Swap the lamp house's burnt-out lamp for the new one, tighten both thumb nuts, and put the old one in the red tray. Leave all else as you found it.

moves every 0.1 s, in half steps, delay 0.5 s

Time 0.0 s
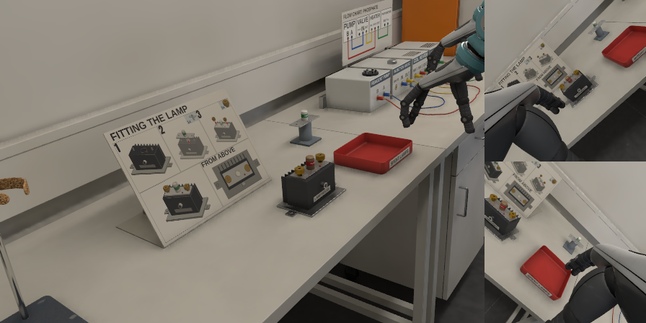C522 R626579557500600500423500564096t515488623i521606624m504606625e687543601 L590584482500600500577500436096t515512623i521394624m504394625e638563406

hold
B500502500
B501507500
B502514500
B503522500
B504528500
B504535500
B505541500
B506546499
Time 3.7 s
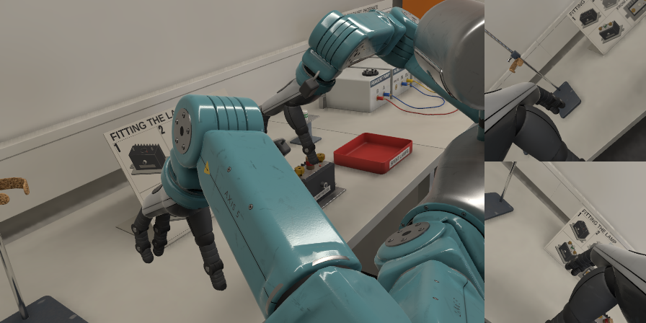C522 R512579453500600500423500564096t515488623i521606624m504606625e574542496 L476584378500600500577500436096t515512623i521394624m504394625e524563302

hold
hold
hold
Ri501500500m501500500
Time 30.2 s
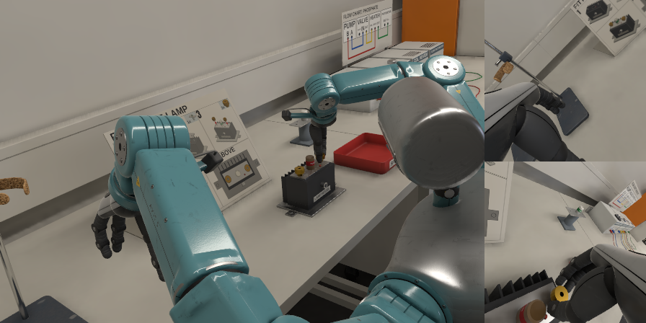C522 R539622549499600500527500596023t515527624i524565626m506565625e608576533 L456592395500600500577500436096t515512623i521394624m504394625e504577323

R502498500500388500500t501521493m500491497
R502500500500388500500t500517494i499493498m500493497
R502500502500388500500t499512496i500495498m500495498
R502500502500388500500t498508498i500497499m500497499e563554514
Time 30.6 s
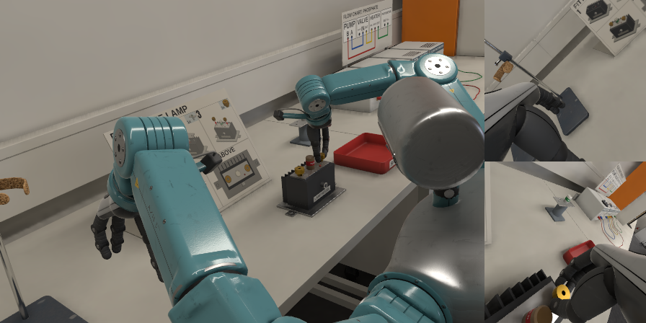C522 R539623549500600500524500597016t516531624i523562624m506563624e603574531 L456592395500600500577500436096t515512623i521394624m504394625e504578323

R502500502498388502500t498506498i500498499m500498499
R500498502498390502500t498507498i499497499m500497499
R499498504500392502500t499508498i499496499m500496498
R499500504500400502500t499509498m500495498e477514509
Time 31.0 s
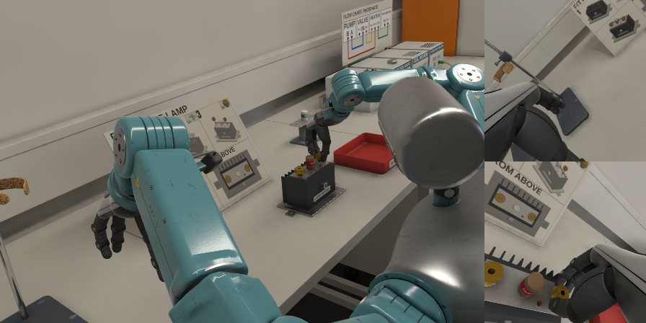C522 R539622549500600500445500584017t517531624i523563625m506563625e623583537 L456592396500600500577500436096t515512623i521394624m504394625e504578323

R500500502500464502500t500504499i500498499m500498499
R500498502500546500500t500499500i500501500m500501500
R500500500500592500500i500502500m500502500 L500500500
R498500500500604502500t500498500i500502500m500502500e507472489
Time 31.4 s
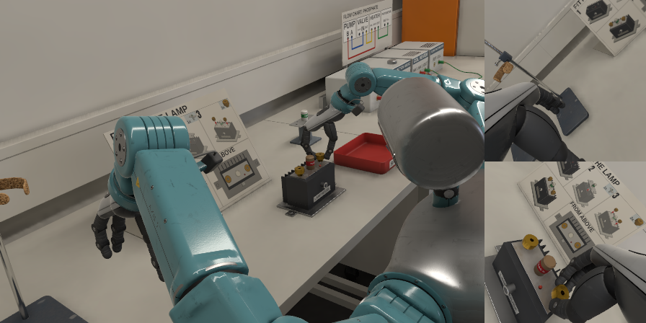C522 R539622549501600500402501518018t516531624i524563625m507564625e632593540 L456592396500600500577500436096t515512623i521394624m504394625e504578323

R498498500500608502500t500498500i500502500m500503500
R498498498500610500500t501500500i500499500m500501500
R498500498500612500500i500499500e438444484
R498500500500612500500t500501500
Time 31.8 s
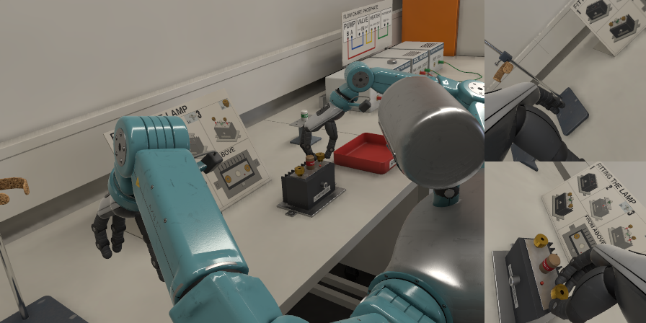C522 R539622549501600501401501513020t516530624i524565625m507565625e631594540 L456592396500600500577500436096t515512623i521394624m504394625e504577323

R498498500500612500500e409448474
R498500500500612500500t499500500i500501500
R498500500500614498500t500501500m500501500e399468467
R498504500500612498500t501513497i499495499m499495499
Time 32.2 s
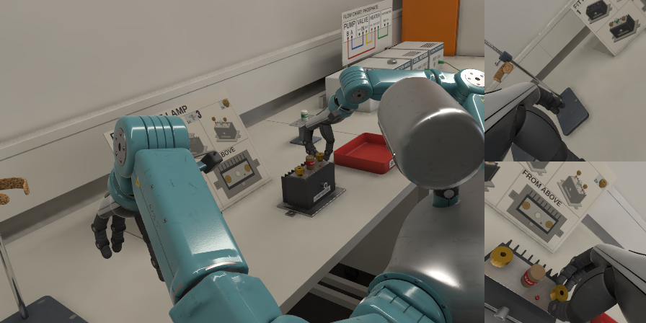C522 R539622549500600500440500580023t516528624i524566625m507567625e628587538 L456592396500600500577500436096t515512623i521394624m504394625e504578323

R498502498500554498500t503529489i498487496m499487495e450488480
R498502498500466500500t506542479i497480492m499481491
R502500500498408500500t506537481i497483493m499483492
R502500502498390500500t504529487i498487495m500487494e597520529
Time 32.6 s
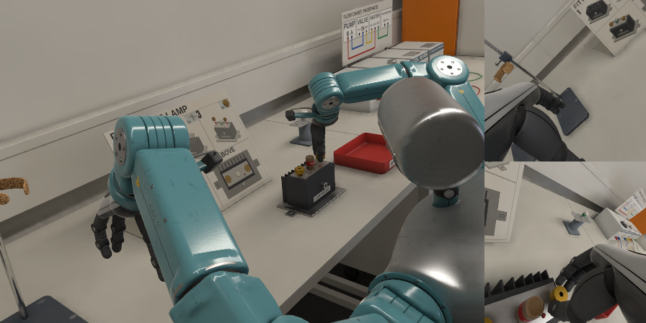C522 R539622549499600500519500598024t515527624i524566625m507567625e610576533 L456592396500600500577500436096t515512623i521394624m504394625e504578323

R502500502500386500500t503526489i498488496m500490496
R502500502500386500500t502523491i499490497m500492497
R502500502498386500500t501519493i499493498m500494498
R500500502498386500500t501515495i499494498m500495498
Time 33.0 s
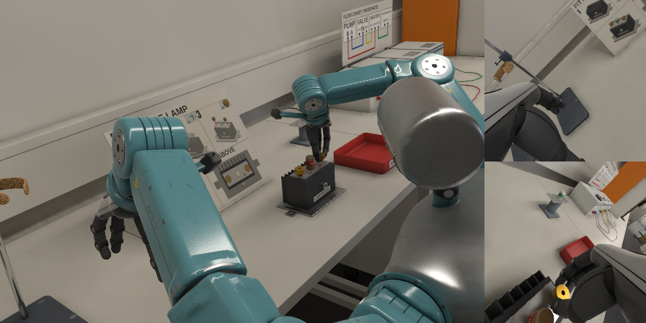C522 R539622549500600500532500595015t515533623i524562624m506563624e601574530 L456592395500600500577500436096t515512623i521394624m504394625e504578323

R499500504500388502500t500512497i499495499m500496499
R499500504500390502500t500510497m500497499
R499500504500392502500t500512497i499496499e507530509
R499502504500392502500
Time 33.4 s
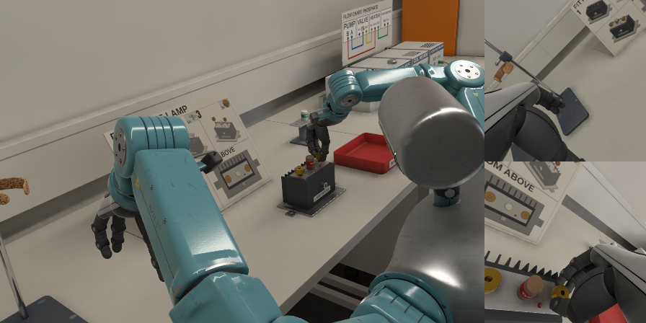C522 R539622549501600500453500588016t516532624i524563624m506563624e621581536 L456592396500600500577500436096t515512623i521394624m504394625e504578323

R498500504500430502500t500506498i500497499m500498499
R498500502500512502500t500501500i500499500m500499500
R498502500500578500500t499499500i500501500m500501500
R500500500500602502500t500499500i500502500m500502500e514472488
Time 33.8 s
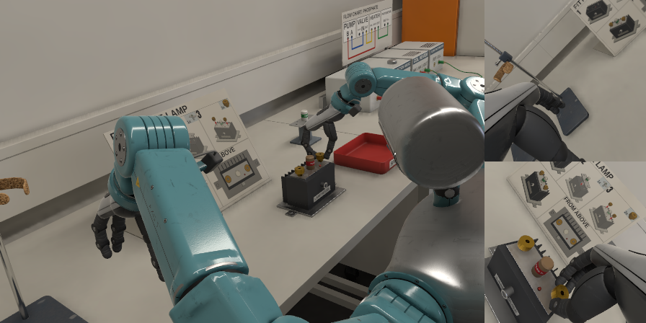C522 R539622549501600500404501527017t516531624i524563625m506564624e632592540 L456592396500600500577500436096t515512623i521394624m504394625e504578323

R498500500500606502500t500498500i500502500m500503500
R498500500500610502500t501498500i500502500m500503500
R498500498500612502500t500500499i500499500m500499500
R498500498500612500500
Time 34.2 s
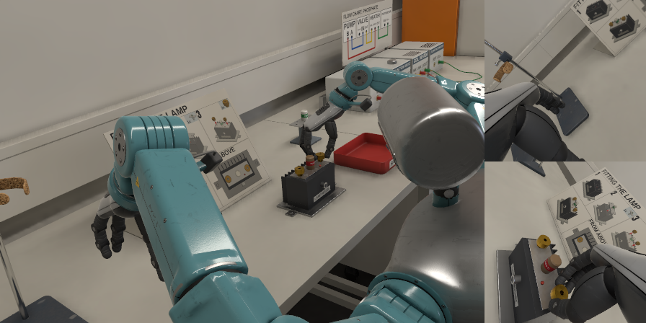C522 R539622549501600501400501506019t516530624i524564625m506564624e630595541 L456592396500600500577500436096t515512623i521394624m504394625e504578323

R496498499500612500500t500501500
R496500499500612500500t500501500e403452471
R498500498500612498500t500498501i500498501m501498501
R498500498500612498500t501507499i499498500m500498500e402468461
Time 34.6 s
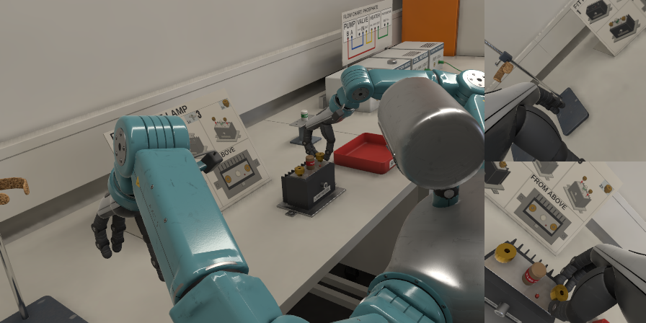C522 R539622549500600500434500575024t515527624i524567625m506567624e629588538 L456592396500600500577500436096t515512623i521394624m504394625e504578323

R498502498500584498500t502524492i498489496m500490496e426478466
R500500498500502500500t504536484i497483493m499484492
R502500500498426500500t504530487i498485494m499485493
R502498500498394500500t504527489i498486495
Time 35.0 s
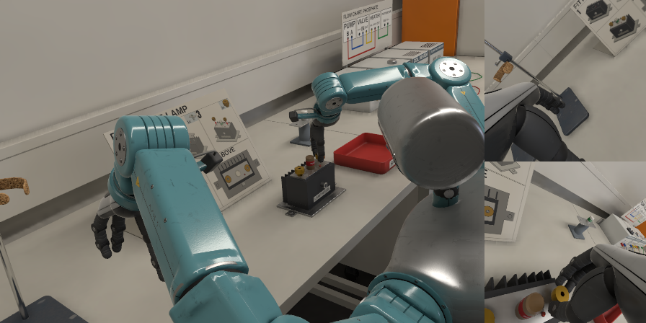C522 R539622549499600500511500599022t515528624i524565625m506565624e612578534 L456592396500600500577500436096t515512623i521394624m504394625e504578323

R502498500500388500500t502525490i498487496m500488495
R502498500500386500500t501522492i498490497m500490496e599544529
R502498500500386500500t500517494i499492497m501493497
R502500502500388502500t499513496i499494498m501495498
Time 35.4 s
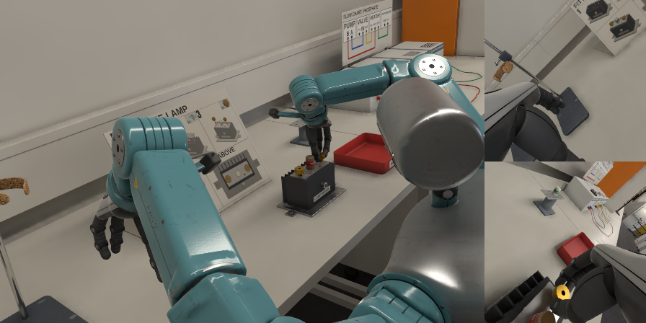C522 R539622549500600500539500592016t515532623i523562624m506563624e600573529 L456592396500600500577500436096t515512623i521394624m504394625e504578323

R502500502498388502500t499509498i500495499m500496499e561552514
R502498502500390500500t499508498
R502500502500392502500i499495499
R500500502498392502500t499508498
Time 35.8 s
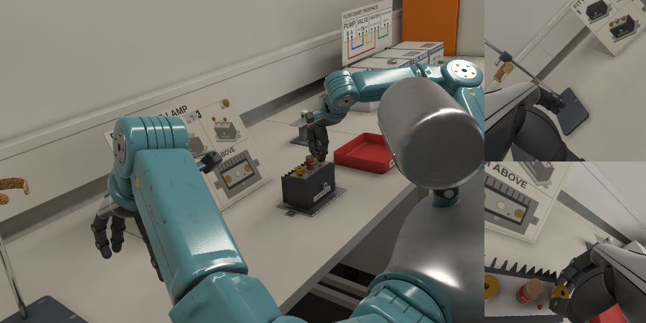C522 R539622549501600500460500591016t516532624i523563625m505563624e619580536 L456592396500600500577500436096t515512623i521394624m504394625e504578323

R500500502498400502500t499506498i499496498m500496498
R500500502500436502500e477504505
R500500502500474502500t499507498i499496499
Rt499512497i499494499m500495499
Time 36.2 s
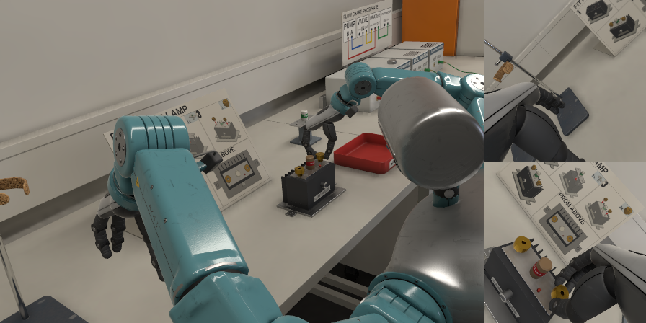C522 R539622549501600501406501534017t516531624i524563625m506564625e631591539 L456592396500600500577500436096t515512623i521394624m504394625e504578323

Rt500519494i499490498m500491497
R500500502500508500500t500515495i499492497m500493497
R500500502500544500500t500505499i499498499m500498499
R500500500500584498500t500499500i499501500m500501500
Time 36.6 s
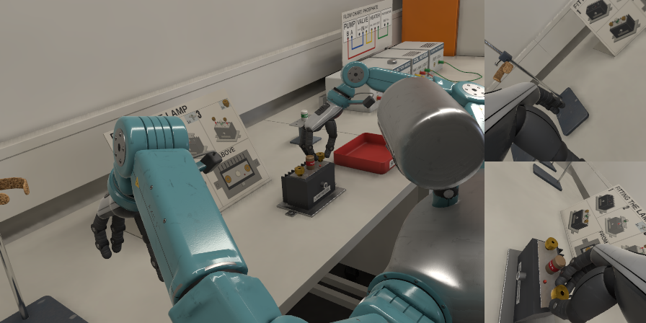C522 R539622549500600500403500477018t516530624i524563625m506563624e628595541 L456592396500600500577500436096t515512623i521394624m504394625e504578323

R500500500500602500500t500498500i500502500m500502500
R500500500500606502500t500497500i500502500m500502500e502468488
R498500500500608500500t500497500i500502500m500502500
R498498500500610500500t501500500i499500500m500500499
